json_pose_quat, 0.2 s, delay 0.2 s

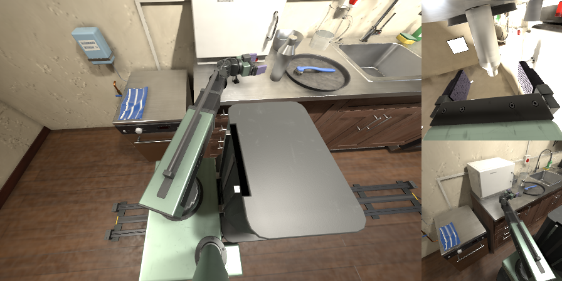R -332 -575 1012, -97 -22 0, 22 -97 1, 94. Base. Camera -50 102 1408, -3 -52 -85, -100 7 0
{"arm": {"position": [-0.332, -0.575, 1.012], "rotation": [0.082, 0.704, 0.078, -0.701], "gripper": 0.094}, "base": [0.000, 0.000, 0.000]}

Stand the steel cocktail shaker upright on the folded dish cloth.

{"arm": {"position": [-0.388, -0.574, 1.012], "rotation": [0.082, 0.703, 0.079, -0.702]}}
